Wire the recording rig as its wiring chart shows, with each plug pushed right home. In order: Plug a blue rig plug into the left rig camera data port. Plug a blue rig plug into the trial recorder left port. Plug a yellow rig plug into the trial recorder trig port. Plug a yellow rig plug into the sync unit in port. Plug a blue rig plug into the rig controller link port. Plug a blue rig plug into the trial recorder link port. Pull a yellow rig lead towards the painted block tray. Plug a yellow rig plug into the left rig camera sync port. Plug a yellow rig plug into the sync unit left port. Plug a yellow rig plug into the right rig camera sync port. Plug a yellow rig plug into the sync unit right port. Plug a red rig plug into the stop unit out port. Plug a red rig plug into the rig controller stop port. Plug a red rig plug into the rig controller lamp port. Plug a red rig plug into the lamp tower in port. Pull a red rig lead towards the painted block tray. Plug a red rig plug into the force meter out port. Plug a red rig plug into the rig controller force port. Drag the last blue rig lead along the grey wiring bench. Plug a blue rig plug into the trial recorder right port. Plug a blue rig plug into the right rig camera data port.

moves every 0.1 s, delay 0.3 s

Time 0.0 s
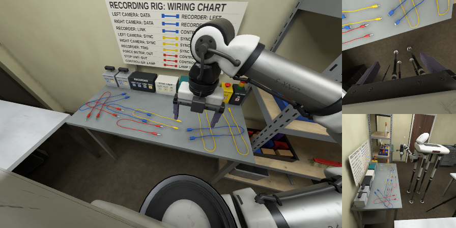C548 R521573311500600500596500473110e589541259 E516547

hold
B501502500
B504506500
B509513501
B514520502
B518526502
B521531502
B524536503
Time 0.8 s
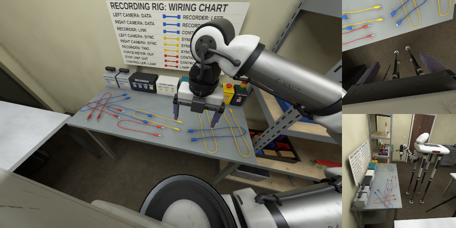C548 R521573311500600501596500473110e590541258 E516547

B527540503
B529542503
B530543503
B529543503
B529543503
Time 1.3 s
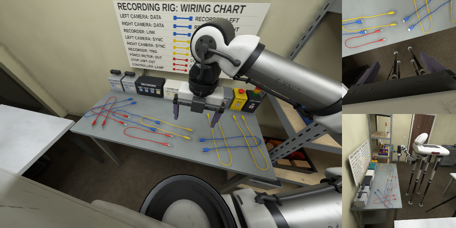C548 R521573311500600500596500473110e591541257 E516547

B527541503
B526538503
B523534503
B520529502
B516524502
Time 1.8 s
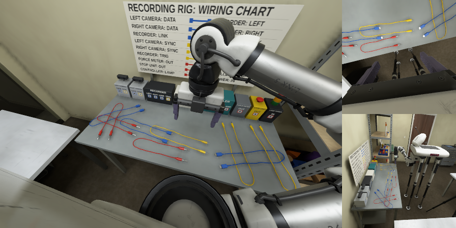C548 R521573311500600500596500473110e591541257 E516547

B512517501
B507511501
hold
hold
hold
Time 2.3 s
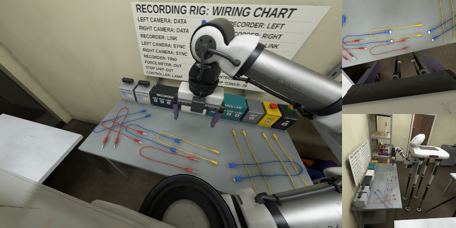C548 R521573311501600500596500473110e590541258 E516547

hold
hold
hold
hold
R500499500
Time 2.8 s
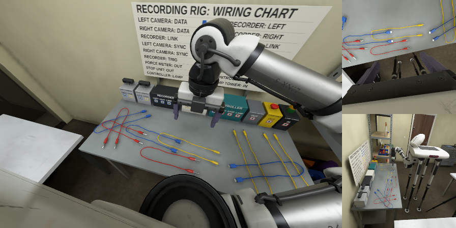C548 R521573311500600500596500473110e589541259 E516547

R500495500e500495500
R500487500e500487500
R500478500e500479500
R500473500e499475500
R500473500e499476500
R500478500e500479500
R500480500e500480501
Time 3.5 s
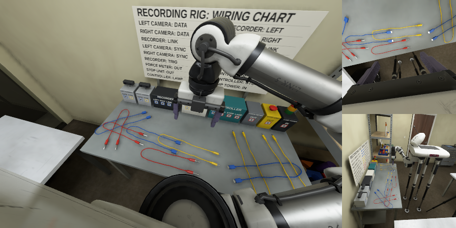C548 R521572311500600500596500473110e589540259 E516547

R500480500e500479500
R500482500e501480500
R500489500e501485499
hold
hold
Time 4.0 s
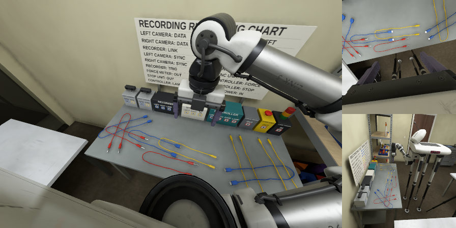C548 R521571311500600500596500473110e589540259 E516547

hold
hold
hold
R500500500 E490499
E468497
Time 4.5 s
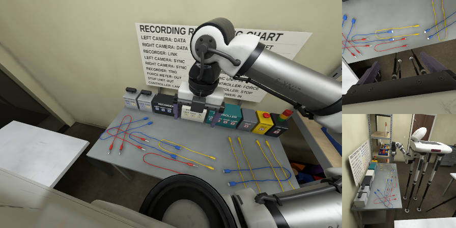C548 R521573311500600500596500473110e589540259 E516547

E444494
E435493
E448494
hold
hold
hold
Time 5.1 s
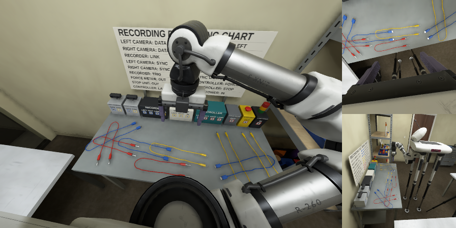C547 R507573313500600500599500489110e583541273 E506546

hold
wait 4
R499499500
R497498500501501501500
R495497499501502502500e501504504
R494496499501502503500e500506507
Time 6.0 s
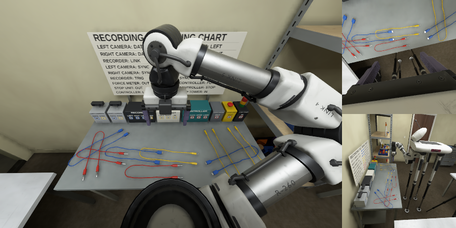C546 R498573313500600500600500500110e579541281 E500546

R493494499501502503500e500507508
R491493499501503504500e499506508
R490492498501503505500e499508509
R488491497502504506500e499509510
R487490496502505507500e498510511
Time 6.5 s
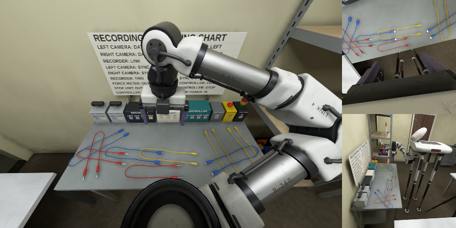C546 R496572313497600502600503497110e578543283 E500546

R486488495501505507500e497509513
R486487495500505508500e497512515
R486486494500506509500e496513516
R486484493499507510500e495515517
R485482491499507511500e495515517
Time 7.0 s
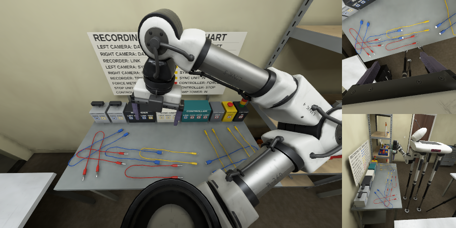C546 R490567311486599505598514490110e577547289 E500546

R486482490498507512500e493518519
R486481489497508513500e492517519
R488480488495508513500e491520521
R489479486494508514500e489520521
R491479485492508515500e487523522
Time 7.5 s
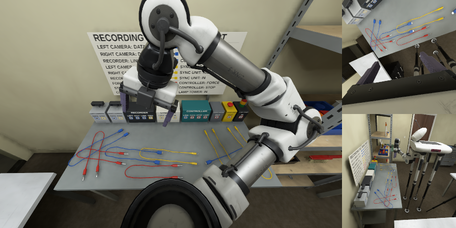C546 R483558307469595507592532478110e575554298 E500546

R493478485490508515500e486523522
R496477484488508515500e484523522
R498477484487508516500e483525521
R501477484485508516500e480527522
R504478485482507515500e477527523
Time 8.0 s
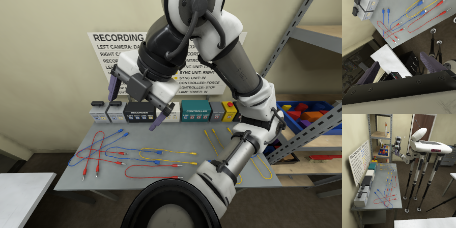C546 R478548300447585503577550460110e569565308 E500546

R508479485479506515500e473528522
R511480486477505515500e472530520
R514481488475504514500e472532518
R517484490473503512500e471532516
R520486493471502511500e467532515
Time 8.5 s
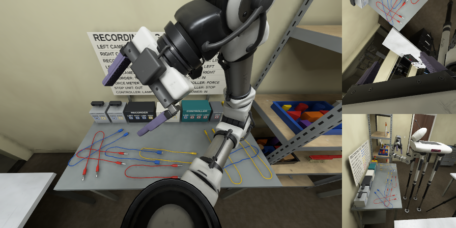C546 R479536292425566490556553436110e558578319 E500546

R523488495469501510500e465533513
R525491498466499509500e463534510
R527495501465497507500e463535507
R528499504463495505500e461535504
R528503506462493503500e460535501
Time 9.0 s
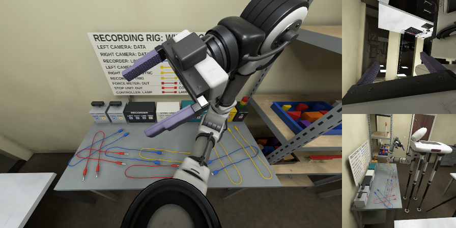C546 R489528288412537469542526413110e543594327 E500546

R528506509461491502500e459535497
R529510512461488500500e459535494
R529513513460484499500e456536490
R527516513462480500500e453535487
R523513511469477502500e451529486
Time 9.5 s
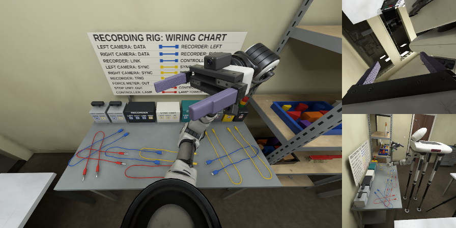C546 R503528290414501449549472418110e523613328 E500546

R519508507478475507500e450520487
R515500503489476513500e450511490
R512493499497478520500e449502492
R512487497502480527500e447494493
R513484496504482533500
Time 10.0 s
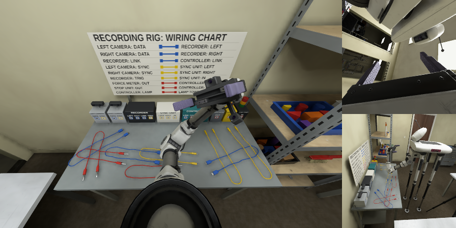C546 R516534295437462432572438468110e499628322 E500546

R514484499503483536500
R516486504500483537500
R517490510495483537500
R516494515491482536500e445486475
R513497521488482534500e448485471
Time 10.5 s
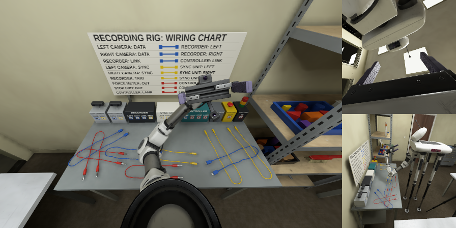C546 R523529295488445417598481498110e472626318 E500546

R510500527484481531500e449485465
R507503533481480529500e451484460
R501507537478480526500e454484456
R495509541476479523500e458483453
R488512544474478520500e461484449
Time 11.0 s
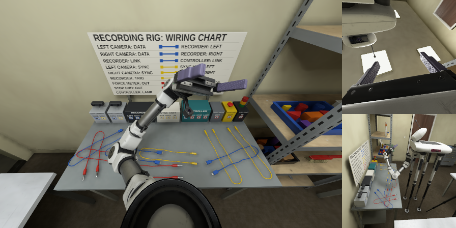C546 R530526304547443433587543525110e445618305 E500546

R480514546472478516500e466483446
R472516546471477512500e470483443
R464517544471476508500e475482440
R456518542472475504500e480483438
R447518540472474501500e485481437
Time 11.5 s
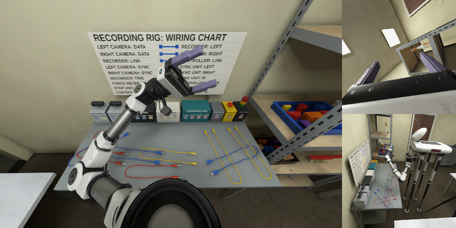C546 R527531325585451482552583522110e424609281 E500546

R438519539473473497500e490482438
R424520540474469492500
R411522542477463488500
R405525541481460487500
R406531537484460490500
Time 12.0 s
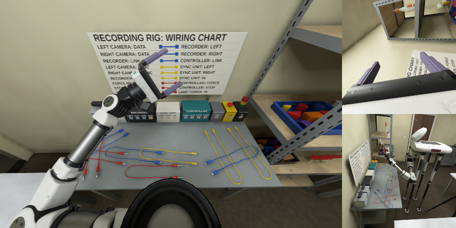C546 R503540347582462543543590497110e415601250 E500546

R410541532484462494500e502485478
R415551525481464498500e501486485
R421561516477467501500e501487491
R426568506473469504500e500487492
R432575495470472505500e500488494
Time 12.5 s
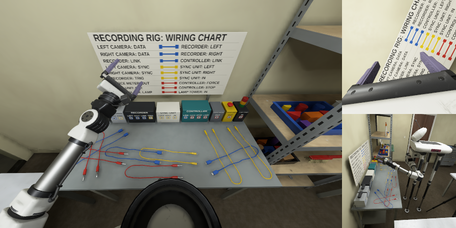C546 R456555366529475592560580503110e415593228 E500546

R439580484466476506500e500489496
R447583473463480505500e499487495
R456584463460485504500e499486498
R465582455458489501500e498485500
R475573452459494498500e498485503
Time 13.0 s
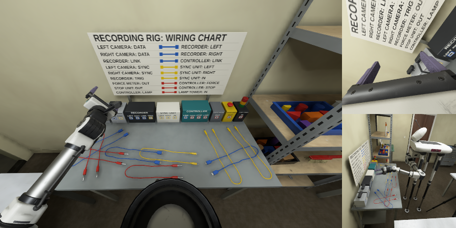C546 R419591367477521595554584495110e416588223 E500546

R487562454463498495500e498487505
R496548461468502492500e497486507
R503538470474504489500e496487511
R506529478479505488500e495486513
R508519485484505488500e496486512
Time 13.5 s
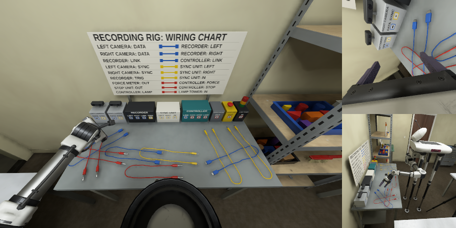C546 R402629345463574556557566451110e416582222 E500546

R509513490488505487500
R510508496491504487500e497487514
R510506499493504487500e497487515
R509501503496503488500e498485512
R509499504497503489500e498491512
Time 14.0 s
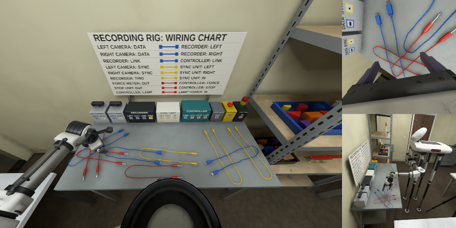C546 R405643334484594529561533428110e414576227 E500546

R509496506498503489500e499490510
R508495507499502490500e499491510
R507495507500501491500e499493510
R506493508501501491500e499492510
R506494507501502492500e500492507
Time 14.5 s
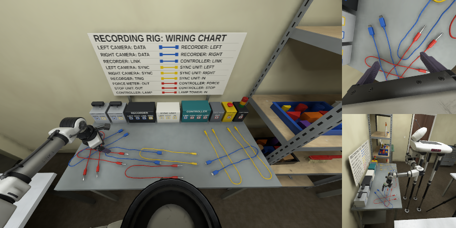C546 R409644335506598521562513423110e413570233 E500546

R505493508501502493500e500493508
R505492508501501493500e500493507
R504492508501500494500e500494506
R503493507502500495500e500496505
R503494507502501496500e500497505
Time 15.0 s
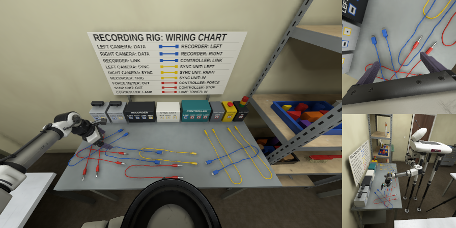C546 R412640338520596521561505421110e413565238 E500546

R502494505501501496500e500497504
R502495505501500496500e500497504
R502496504501500497500e500498503
R501497503501500498500e500499502
R501497502e500499502
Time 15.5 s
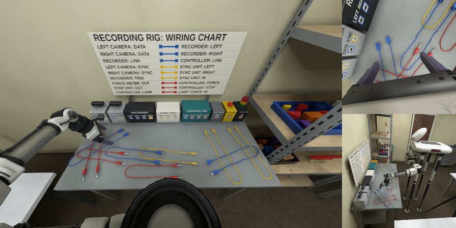C546 R414637342529593523561501420110e413563241 E500546

R500498501e500499501
Re500499501
hold
hold
R500502512500500500460
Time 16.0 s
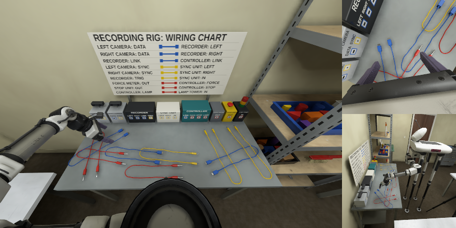C546 R415635343532591525561500421110e413562242 E500546

R500504526500500500460
R501506540500500499460e499508538
R501508547e501509546
R501510549501500500460e503512548
R500513544501500501460e505513542
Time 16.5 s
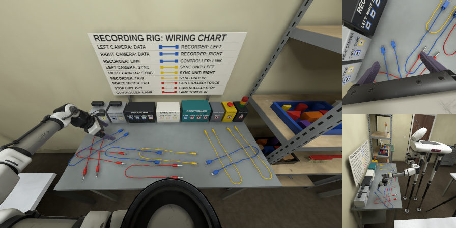C546 R414636350532591524561500421110e412564247 E500546

R500518533501500501460
R500520523500500500469
R500518512
R499514505
R499508501
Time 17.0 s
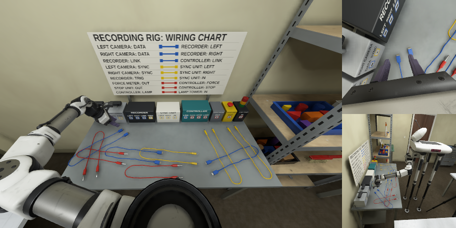C546 R415643371533591524560500420042e414570269 E500546

hold
hold
hold
hold
R498509499
R496518498500501501500e500506501
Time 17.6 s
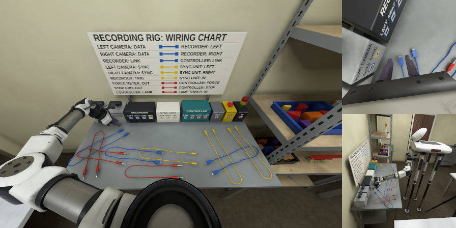C546 R415648373533591524560500420033e415574273 E500546

R495527497
R495528498500502501500
R497527498499502501500
R498523499
R499518499
R499513499e501504502
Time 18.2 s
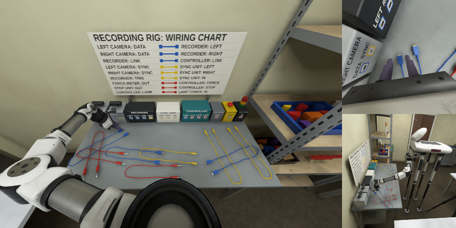C546 R413657372532592524559500419033e415579274 E500546

R500507500
hold
hold
hold
hold
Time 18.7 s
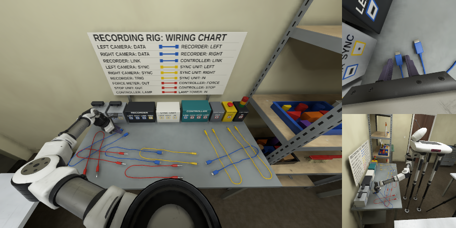C546 R412665372532592523558500419033e416583275 E500546

R500500500500500500467
hold
hold
hold
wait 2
R499495500
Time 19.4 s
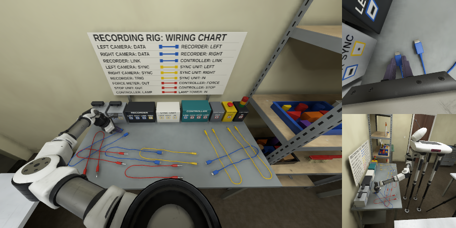C546 R412666372532592523558500419016e416583275 E500546

R499487500
R496477500500498500500
R491469499500495500500
R482465498500489500500e496479490
R473466499500482500500
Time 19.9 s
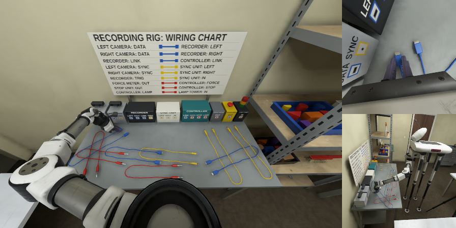C546 R412662372532592523558500419016e416582275 E500546

R465472499500477500500
R458479498501475499500e498486492
R453487498501474499500e499491496
R451494498500474500500e500497501
R453501498500474500500e500501504
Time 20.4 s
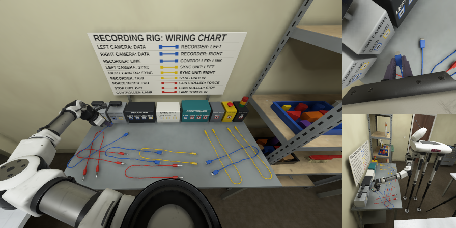C546 R399647371524592531579500438016e414573270 E500546

R456507500500475500500e502502507
R463511501500477500500
R471514504500480501500
R479515508500484501500
R486515513500489500500
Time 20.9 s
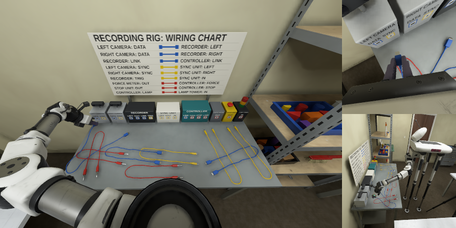C546 R376646371509592539598499479016e414572271 E500546

R491512514500494500500
R496510512
R499505508
hold
R500500501
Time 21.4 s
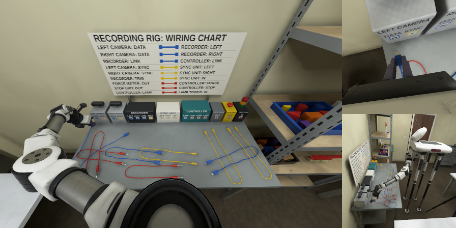C546 R367653376501592540600499500016e417578279 E500546

hold
hold
hold
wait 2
R501499506501500501500
R502499511
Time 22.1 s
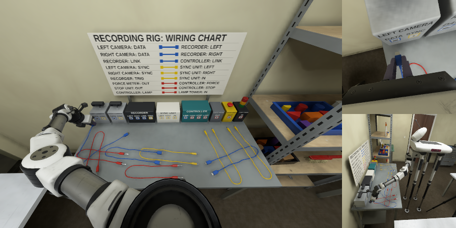C546 R367654377500592540600500500016e418579282 E500546

R502500512
R501500509
hold
hold
R500500500
hold
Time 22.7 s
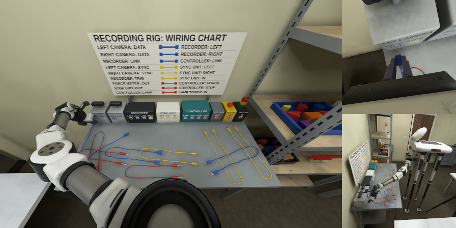C546 R368654381500591541600501500016e420581286 E500546

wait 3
R500500503
R500500506499499500500
R500500507
R500501506
R500501505
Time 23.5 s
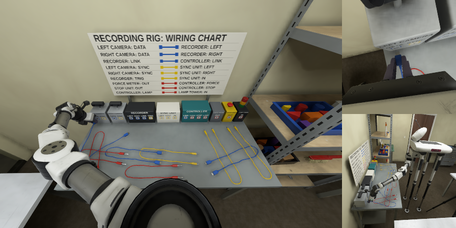C546 R368654383500591541600501500016e420581287 E500546

R500500505
R500499505
R500500507
R500500508
R501500509
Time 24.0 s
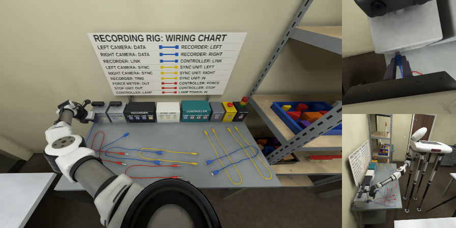C546 R368654385499592540600501501016e423582292 E500546

R501500510
R501501511
R501501510502500500500
hold
R501500505
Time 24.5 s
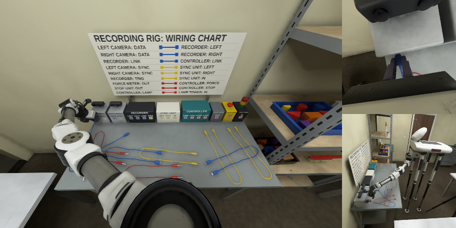C546 R368654387499592538600501500016e425584297 E500546

R501500502
hold
R501500502
R501500502
hold
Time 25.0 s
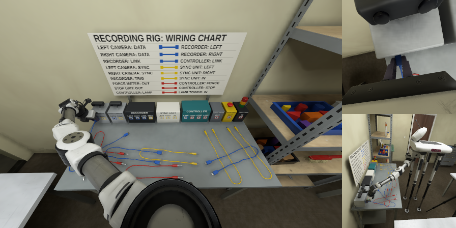C546 R368654387499592539600501500016e426584297 E500546

hold
R501500502501500500517
hold
hold
hold
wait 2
